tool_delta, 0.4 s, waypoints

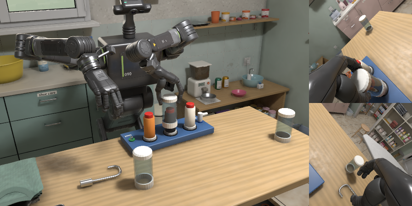R -153 373 830, 0 100 0, 70 0 -72, 50, tips 15 14 124, 24 79 126, 6 80 125, -10 40 66, -21 39 59. L 42 410 995, 0 100 1, -97 0 -25, 49, tips 16 -14 124, 23 -79 125, 6 -78 125, -10 -43 56, -22 -42 51. Camera 576, -1 39 92, 100 3 0

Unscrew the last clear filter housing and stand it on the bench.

R500500500500500500499t500500500i500500500m500500500r500500501l500499500 L500501481500501520485t500464490i498518496m500518495r500500500l501500501
